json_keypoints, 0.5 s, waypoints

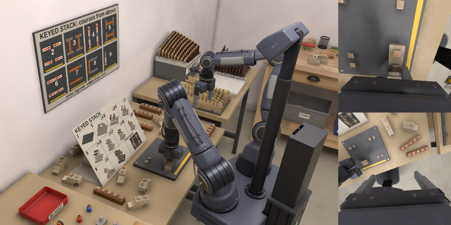R 407 -181 297, 0 0 -100, 0 -100 0, 110. L 392 62 37, 0 0 -100, -96 -27 0, 29. Base. Camera -399 1062 1105, 54 -66 -52, -75 -66 6
{"right": {"points": [407.5, -180.7, 417.1, 407.3, -115.6, 297.1, 407.3, -245.6, 297.1]}, "left": {"points": [392.5, 62.5, 156.7, 368.6, 55.5, 36.8, 415.9, 68.9, 36.7]}, "base": [0.0, 0.0, 0.000]}

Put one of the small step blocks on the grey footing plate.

{"right": {"points": [407.1, -180.6, 417.1, 407.1, -115.6, 297.1, 407.0, -245.6, 297.1]}, "left": {"points": [392.0, 61.2, 147.7, 381.7, 57.7, 27.7, 401.1, 63.3, 27.6]}}
